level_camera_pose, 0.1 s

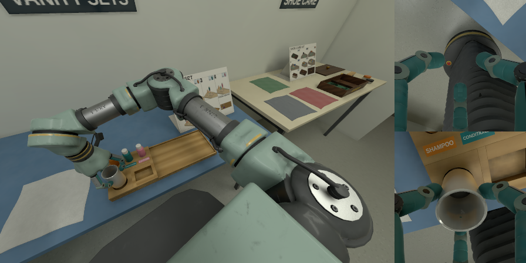R -315 454 236, 3 99 10, 95 0 -32, 49, tips 0 -32 146, 28 17 146, -27 17 146. L -444 362 4, 0 100 0, -7 0 100, 43, tips 0 30 147, 25 -15 147, -26 -15 147. Base. Camera 560, 0 70 71, 100 0 0
R421614309503599510595500468049t500500500i500500500m500500500 L389590251500600500493500600043t500500500i500500500m500500500 B500500500

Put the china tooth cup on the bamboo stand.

R421615309503599510595500468034t500514495i481489492m519492493 L389590251500600500493500600044i501499500m499499500
